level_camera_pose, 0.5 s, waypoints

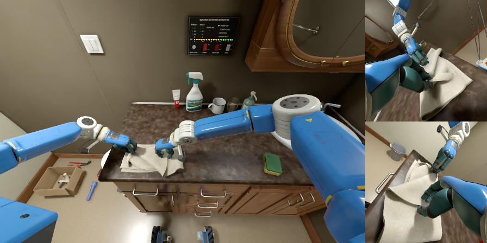R -83 597 348, 0 100 0, -96 0 29, 23, tips 15 27 124, 21 65 126, 5 66 125. L -245 585 363, 31 95 -1, -95 31 4, 0, tips 14 -37 125, 21 -50 126, 2 -49 125. Base. Head 0 46. Camera 1453, 0 72 70, 100 0 0
R479649337500600500404500529023t500500500i500500500m500500500 L439646341531595499405531504000t500500500i500500500m500500500 B500500500 E500500

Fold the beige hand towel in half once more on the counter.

R477649338500600500404500529006t500507500i500488500m500490500 Lt505465483i497524487m503511494
